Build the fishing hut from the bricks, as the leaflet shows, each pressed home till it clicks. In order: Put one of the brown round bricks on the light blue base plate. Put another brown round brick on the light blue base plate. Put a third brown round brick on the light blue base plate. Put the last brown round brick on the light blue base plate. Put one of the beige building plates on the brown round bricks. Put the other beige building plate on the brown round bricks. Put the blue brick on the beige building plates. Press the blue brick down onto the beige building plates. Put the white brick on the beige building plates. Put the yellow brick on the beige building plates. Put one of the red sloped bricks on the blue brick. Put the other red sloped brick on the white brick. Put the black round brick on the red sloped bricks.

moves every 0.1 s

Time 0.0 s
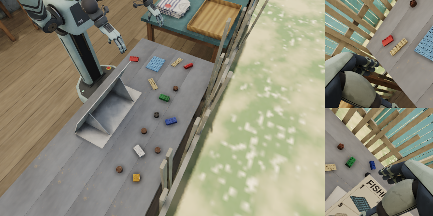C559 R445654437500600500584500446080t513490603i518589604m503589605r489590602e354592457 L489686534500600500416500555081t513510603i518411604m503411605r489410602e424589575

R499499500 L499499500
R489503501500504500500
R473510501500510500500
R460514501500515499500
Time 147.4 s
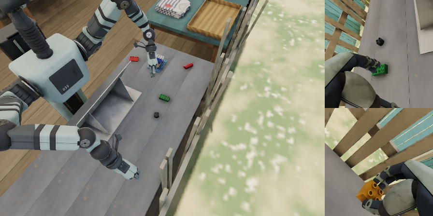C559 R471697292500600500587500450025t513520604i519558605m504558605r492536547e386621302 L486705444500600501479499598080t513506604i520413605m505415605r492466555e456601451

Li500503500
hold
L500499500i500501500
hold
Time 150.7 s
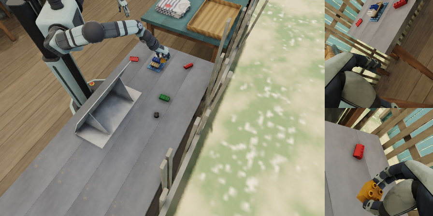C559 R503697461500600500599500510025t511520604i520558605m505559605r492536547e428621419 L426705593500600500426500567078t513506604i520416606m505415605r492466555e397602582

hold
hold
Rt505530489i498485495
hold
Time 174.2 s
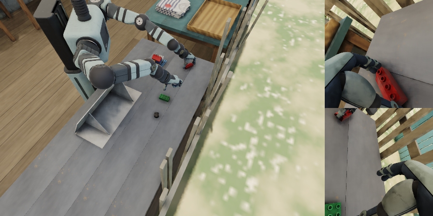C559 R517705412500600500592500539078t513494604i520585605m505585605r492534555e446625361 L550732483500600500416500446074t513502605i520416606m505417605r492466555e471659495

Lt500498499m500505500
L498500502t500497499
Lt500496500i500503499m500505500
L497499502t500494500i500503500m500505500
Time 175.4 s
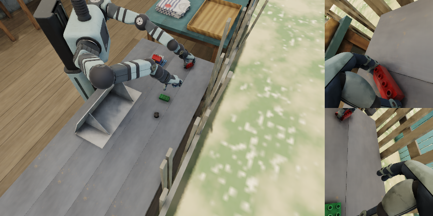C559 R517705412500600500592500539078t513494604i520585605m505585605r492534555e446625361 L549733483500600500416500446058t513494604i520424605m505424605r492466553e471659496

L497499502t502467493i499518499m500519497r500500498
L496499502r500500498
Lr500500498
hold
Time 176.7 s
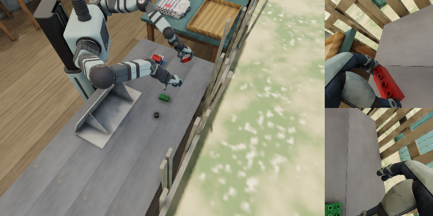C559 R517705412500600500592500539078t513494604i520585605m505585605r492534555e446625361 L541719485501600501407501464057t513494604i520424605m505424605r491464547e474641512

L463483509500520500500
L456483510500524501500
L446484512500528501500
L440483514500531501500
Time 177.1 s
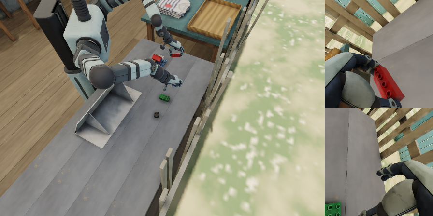C559 R517705412500600500592500539078t513494604i520585605m505585605r492534555e446625361 L522712489501600500400501499057t513494604i520424605m505424605r491464547e470626534

L439483515500532501500e474481562
L441486515500532501500e473491560
L445492513500529501500
L461504510500522501500
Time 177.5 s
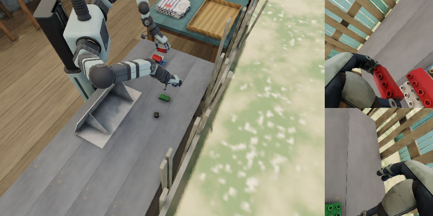C559 R517705412500600500592500539078t513494604i520585605m505585605r492534555e446625361 L499708494501600500408501540057t513494604i520424605m505424605r491464547e459620557

L481516505500515501500
L495517502500508501500
hold
hold
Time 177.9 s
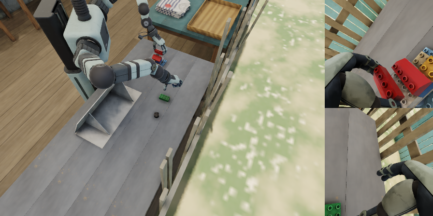C559 R517705412500600500592500539078t513494604i520585605m505585605r492534555e446625361 L497713495500600500413500549057t513494604i520424605m505424605r491464547e458625563

L498499501
hold
L498501501500499500500
L497503500500498500500
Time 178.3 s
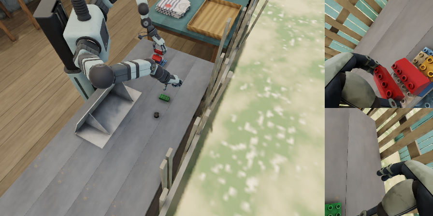C559 R517705412500600500592500539078t513494604i520585605m505585605r492534555e446625361 L497713495500600500413500548057t513494604i520424605m505424605r491464547e458625563

L496508500
L497512500
L498512499
L498509498
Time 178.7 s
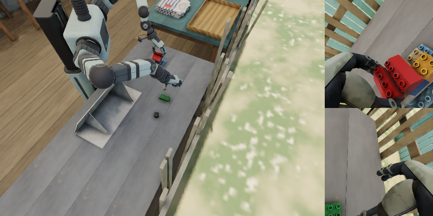C559 R517705412500600500592500539078t513494604i520585605m505585605r492534555e446625361 L496717495500600500412500548057t513494604i520424605m505424605r491464547e460627562

L498504497
L498502498
L499502499
L500502500
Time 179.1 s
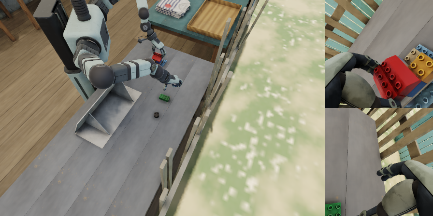C559 R517705412500600500592500539078t513494604i520585605m505585605r492534555e446625361 L496719494500600500412500548057t513494604i520424605m505424605r491464547e461628560

L500502500
hold
hold
L499504501t504461490i499520499m500521496
L499508501t504456487i498523498m500523495
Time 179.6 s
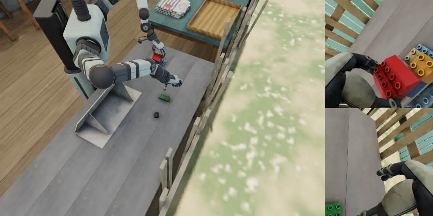C559 R517705412500600500592500539078t513494604i520585605m505585605r492534555e446625361 L496719494501600500412500548057t513494604i520424605m505424605r491464547e461629560

L499512501t505455486m500524495
L499515501
L499515501t504454486m500523495
hold
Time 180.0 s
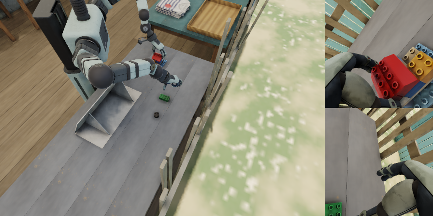C559 R516705412500600500592500539078t513494604i520585605m505585605r492534555e447625361 L496721494501600500412501548057t513495604i519425605m506425604r491464547e462630560

hold
Lt505455483i499524496m499524494
Lt504464490i499519498m499518497
L497506502t501487499i500507500m500507499
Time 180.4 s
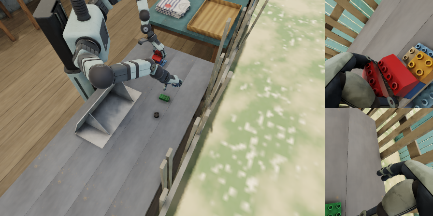C559 R516705412500600500592500539078t513494604i520585605m505585605r492534555e447625361 L496721494501600500412501547049t511490604i519428605m506429604r491464547e462630560

L497504502t501500500i499500500m500500499
L498503502t501501500i499500500m500499500
L498502501
L497501501t501501500i500501500
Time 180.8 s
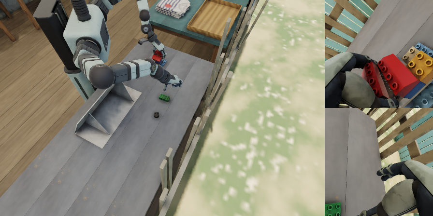C559 R517705412500600500592500539078t513494604i520585605m505585605r492534555e446626361 L496721494501600500412500548051t511491604i519426605m506428604r491464547e462630560

L498500501t501503500i500499500m500497500
Lt501505500i500497501m500495500
Lt501506500i500496501m500494500
Lt501508500i500495501r500501504
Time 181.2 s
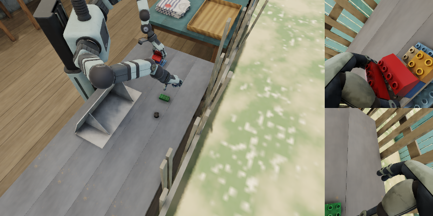C559 R517705412500600500592500539078t513494604i520585605m505585605r492534555e446625361 L496721494500600500412500548059t512495604i519422605m506423604r491464547e462630560

Lt501507500i501497500m500497501
Li501497500m500497501r500500505
L498498501t500502501i501498500m500496501r501501505
L498497501t500504501i500495500m500494500
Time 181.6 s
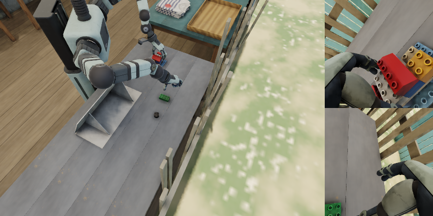C559 R517705412500600500592500539078t513494604i520585605m505585605r492534555e446625361 L496721494500600500412500548070t513502604i520418606m506419605r491465552e462630560

L499496500t500501501i500498500m500497500r500501503
L499495500t500504500i500496499m499495500
L499494500t500504499i500496499m499495500
L499493501i500496499m500496500r500500501
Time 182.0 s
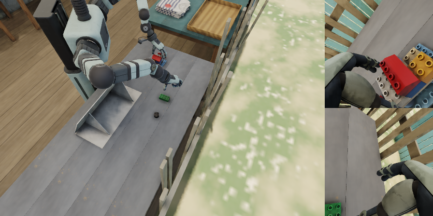C559 R517705412500600500592500539078t513494604i520585605m505585605r492534555e446625361 L496720494500600500412500548080t512506605i520413605m505413605r491466555e461629560

L500492501i500499500m500499500
Li500502501m500501500e499500502
L499498501
Lm500501500
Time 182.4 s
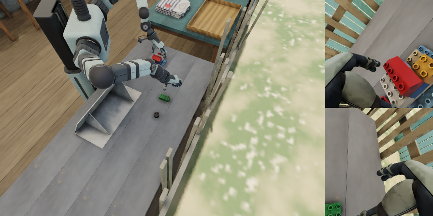C559 R517705412500600500592500539078t513494604i520585605m505585605r492534555e446625361 L496718494500600500412500548081t512508604i520413605m505412605r491466556e461628561

hold
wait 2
L500500500
L500500499
hold
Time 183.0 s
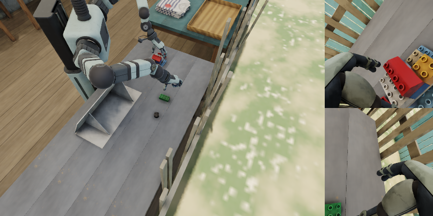C559 R517705412500600500592500539078t513494604i520585605m505585605r492534555e446625361 L496718494500600500412500548081t512508604i520413605m505413605r491466556e461628560

hold
hold
L502498507
L505496516
L509497525
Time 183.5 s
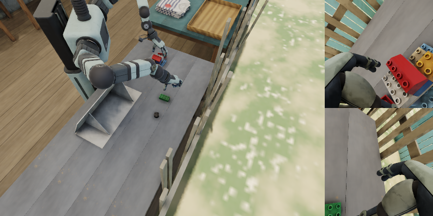C559 R517705412500600500592500539078t513494604i520585605m505585605r492534555e446625361 L497717496500600500412500548081t512508604i520413605m505413605r491466556e459628563

L511500530
L510503528
L506505522
L503503512
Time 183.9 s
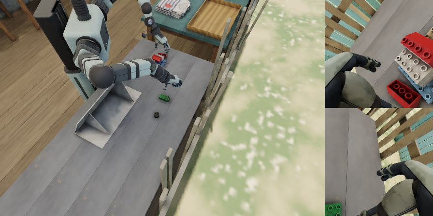C559 R517705413500600500592500539078t513494604i520585605m505585605r492534555e446625361 L501718507500600500412500548081t512508604i520413605m505413605r491466556e453631572

hold
hold
hold
hold
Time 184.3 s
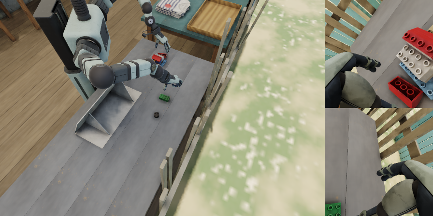C559 R517705412500600500592500539078t513494604i520585605m505585605r492534555e446625361 L502718508500600500412500548081t512508604i520413605m505413605r491466556e453631572

L500502504493497503500
L501504507486495505500
L501506509483494506500e483524525
L501505508483494506500
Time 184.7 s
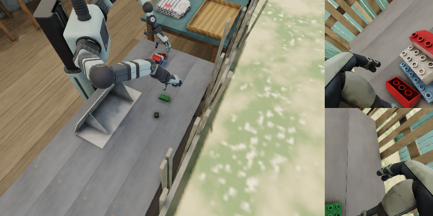C559 R517705413500600500592500539078t513494604i520585605m505585605r492534555e446625361 L502720510494598481409502541081t512508604i520413605m505413605r491466556e449637579

L501505507483494506500
L501506507483494505500
L500506507483494505500
L500506507482494506500
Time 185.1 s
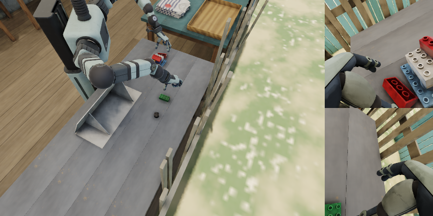C559 R517705412500600500592500539078t513494604i520585605m505585605r492534555e446625361 L503723512489590458406504533081t512508604i520413605m505413605r491466556e442645585

L500505506483494506500
L500506507483493506500
L501506506483493505500
L501507507483494505500
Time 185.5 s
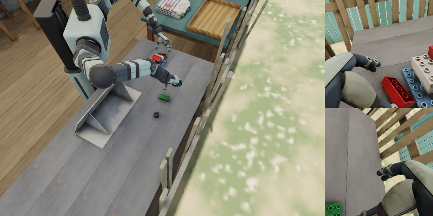C559 R517705413500600500592500539078t513494604i520585605m505585605r492534555e446625361 L503725514487576436403503523081t512508604i520413605m505413605r491466556e438652589

L500506507483494506500
L499506506484494506500
L499504504489496503500
hold
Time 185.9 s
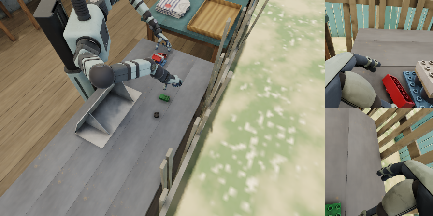C559 R517705413500600500592500539078t513494604i520585605m505585605r492534555e446625361 L503727516488561422401500516081t512508604i520413605m505413605r491466556e436657590

hold
hold
L499505495
L498511490t500496501i500501500m500502500
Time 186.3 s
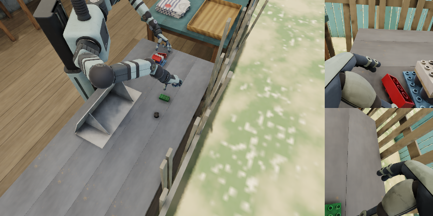C559 R517705413500600500592500539078t513494604i520585605m505585605r492534555e446625361 L503728515488561422401501516081t512508604i520413605m505413605r491466556e437658589

L497513489i500504500m500504500
L497510490t500493501i500501500m500502500
L498506493t500498500i500501500
L498503496t500496500i500503500m500503500
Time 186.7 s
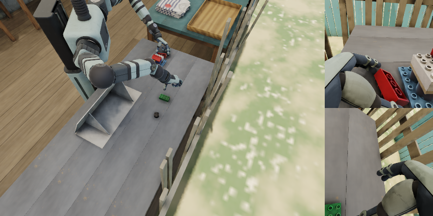C559 R517705413500600500592500539078t513494604i520585605m505585605r492534555e446625361 L502732511488561422401501516074t513502605i520416605m505416605r491466556e440660588

L499502499t500496500i500505500m500505500
Li500505500
Lt500496500i500504500m500505500
Lt500496500i500505500m500505500
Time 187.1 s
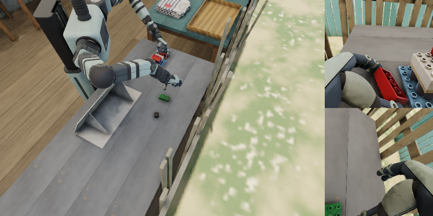C559 R517705413500600500592500539078t513494604i520585605m505585605r492534555e446625361 L502732511488561422401501516064t513498605i520422605m505421605r491466556e440661587

Lt500496500i500505500m500505500
Lt500501500i500501500m500505500
Lt500499500i500501500m500501500
Lt500491500i500504500m500503500r500500499
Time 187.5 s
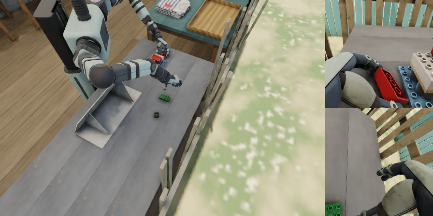C559 R517705413500600500592500539078t513494604i520585605m505585605r492534555e446625361 L502733511488561422401501516062t513498605i520424605m505424605r491466556e440661587

L499498500t501483500i500507501m500505500r500500497
L499495501t501481499i499509500m500508499
L499492501501500500500
L501490499508501499500t501482499i499510500m500510499r500500498
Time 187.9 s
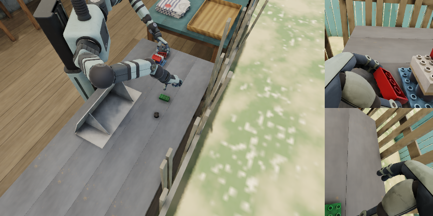C559 R517705413500600500592500539078t513494604i520585605m505585605r492534555e446625361 L502731511488563423401500516059t513495605i520424605m506424605r491466553e440660588

L503489496515501498500r500500498
L507489493518501497500m500509499r500500498e510482494
L511490491519501497500e515484490
L515490490519501496500r500500498e522481484
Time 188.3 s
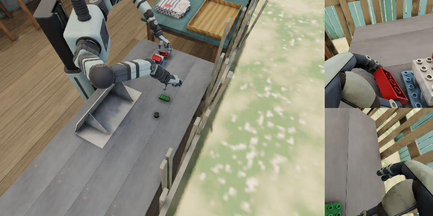C559 R517705412500600500592500539078t513494604i520585605m505585605r492534555e446626361 L506727509490581442402500517059t513496605i520425605m506424605r491466551e443653586

L517491489519501496500
L519492488519500497500
L521492486519500497500r500499498
L524491485519501496500
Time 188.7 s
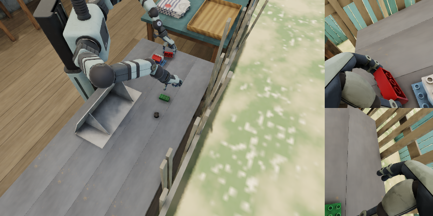C559 R517705412500600500592500539078t513494604i520585605m505585605r492534555e447625361 L515724505493594465402500518059t513496605i520425605m506424605r491465548e455643575

L525493485519501496500
L526495484519501496500
L525496484519501496500r500499499
L525497485519500496500
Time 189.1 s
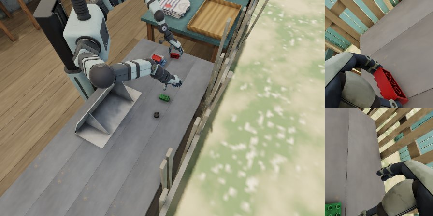C559 R517705412500600500592500539078t513494604i520585605m505585605r492534555e447625361 L526723499498600492402500520059t513496605i520425605m506424605r491464547e466636557

L524497487518500496500
L522499487518501496500
L520500488519501496500
L517501488519501496500
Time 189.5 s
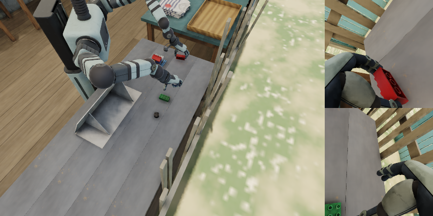C559 R517705412500600500592500539078t513494604i520585605m505585605r492534555e447625361 L536723495503598518402500520059t513496605i520425605m506424605r491464547e473634536

L515502489519500496500
L511503491519500495500
L507503494518501495500
L502504496518501496500
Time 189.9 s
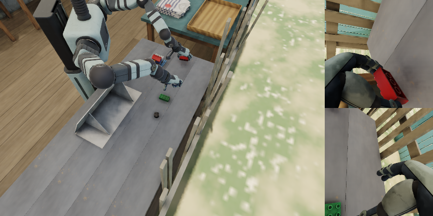C559 R517705412500600500592500539078t513494604i520585605m505585605r492534555e447625361 L541724492509589544402500521059t513496605i520425605m506424605r491464547e474637516

L500505498518501496500
L499506498519501495500e496524465
L499507498519501495500e495529468
L499507498518500496500e494533471
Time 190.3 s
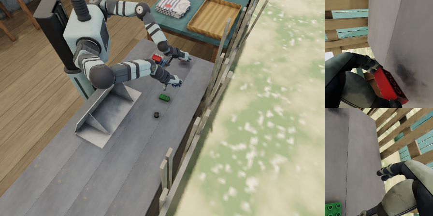C559 R517705412500600500592500539078t513494604i520585605m505585605r492534555e446625361 L541726491515574566403500522059t513496605i520425605m506424605r491464547e473646502

L499506499517500496500e493533473
L498507500511501497500e496525484
Re502501501 L498507500e498516495
L499506502501500500500
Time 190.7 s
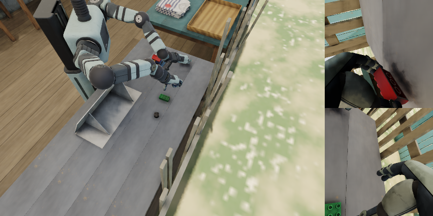C559 R517705412500600500592500539078t513494604i520585605m505585605r492534555e446626361 L541729491517564575403500523059t513496605i520425605m506424605r491464547e471655495

L499504502
hold
hold
hold
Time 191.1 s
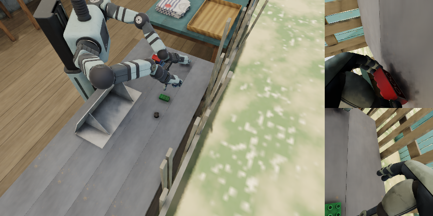C559 R517705412500600500592500539078t513494604i520585605m505585605r492534555e446626361 L541730491517564575403500523059t513496605i520425605m506424605r491464547e471657495

hold
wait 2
L499499502
hold
hold
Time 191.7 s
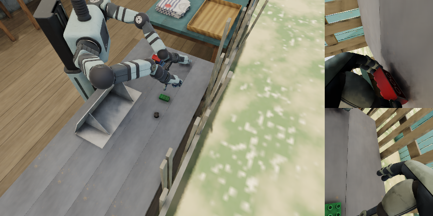C559 R517705412500600500592500539078t513494604i520585605m505585605r492534555e446626361 L541730491517564575403500523059t513496605i520425605m506424605r491464547e471657495

hold
L499501502
L499502502t500486499i500507500m499506499
Lt500495500i500502500m500502500
